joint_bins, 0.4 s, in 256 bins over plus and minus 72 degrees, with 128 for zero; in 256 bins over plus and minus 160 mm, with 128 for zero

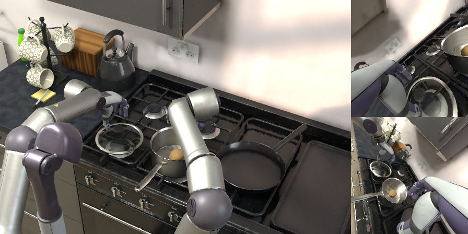R joints -21 -4 97 -30 57 9, 434 -285 301, 5 -8 -100, 98 21 3, 76, tips 17 6 137, 27 99 138, 5 98 138, -16 98 134. L joints -26 45 66 -18 34 -1, 677 6 140, 12 -7 -99, -85 51 -14, 70, tips 16 -6 137, 26 -93 139, 5 -93 138, -15 -89 134. Camera -685 -311 1272, 78 6 -63, 9 -100 2

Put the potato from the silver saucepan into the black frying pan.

135 146 119 147 116 89 160 128 128 128 128 129 128 128 128 127 128 128 128 132 109 147 123 127 135 192 128 126 128 128 128 127 128 128 128 128 126 128
